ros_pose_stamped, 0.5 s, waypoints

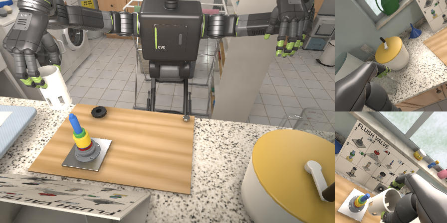R 617 -287 292, 0 0 -100, 99 -17 0, 50, tips 14 15 124, 24 79 125, 6 80 125, -10 42 56, -22 42 51. L 430 319 306, 0 0 -100, -100 0 0, 96, tips 15 12 123, 21 -106 124, 4 -106 125, -13 -107 122, -28 -104 102. Camera 1012 11 555, -73 -1 -68, -3 100 1
right_pose: {position: {x: 0.6172, y: -0.2866, z: 0.2922}, orientation: {x: -0.765, y: -0.643, z: 0.000, w: 0.002}}
right_gripper: {position: 0.0496}
right_thumb: {thumb_x: 0.0145, thumb_y: 0.0149, thumb_z: 0.1245}
right_index: {index_x: 0.0235, index_y: 0.0790, index_z: 0.1252}
right_middle: {middle_x: 0.0059, middle_y: 0.0800, middle_z: 0.1253}
right_ring: {ring_x: -0.0103, ring_y: 0.0418, ring_z: 0.0561}
right_little: {little_x: -0.0218, little_y: 0.0420, little_z: 0.0507}
left_pose: {position: {x: 0.4302, y: 0.3190, z: 0.3059}, orientation: {x: 0.707, y: -0.707, z: -0.001, w: 0.000}}
left_gripper: {position: 0.0960}
left_thumb: {thumb_x: 0.0150, thumb_y: 0.0120, thumb_z: 0.1231}
left_index: {index_x: 0.0211, index_y: -0.1057, index_z: 0.1242}
left_middle: {middle_x: 0.0040, middle_y: -0.1062, middle_z: 0.1253}
left_ring: {ring_x: -0.0126, ring_y: -0.1069, ring_z: 0.1215}
left_little: {little_x: -0.0282, little_y: -0.1044, little_z: 0.1022}

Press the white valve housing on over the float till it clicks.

right_pose: {position: {x: 0.6445, y: -0.2522, z: 0.2902}, orientation: {x: -0.766, y: -0.643, z: -0.001, w: 0.000}}
right_gripper: {position: 0.0352}
right_thumb: {thumb_x: 0.0171, thumb_y: 0.0509, thumb_z: 0.1145}
right_index: {index_x: 0.0217, index_y: 0.0599, index_z: 0.1215}
right_middle: {middle_x: 0.0054, middle_y: 0.0607, middle_z: 0.1203}
right_ring: {ring_x: -0.0105, ring_y: 0.0421, ring_z: 0.0560}
right_little: {little_x: -0.0212, little_y: 0.0412, little_z: 0.0511}
left_pose: {position: {x: 0.4302, y: 0.3196, z: 0.3058}, orientation: {x: 0.707, y: -0.707, z: -0.001, w: 0.000}}
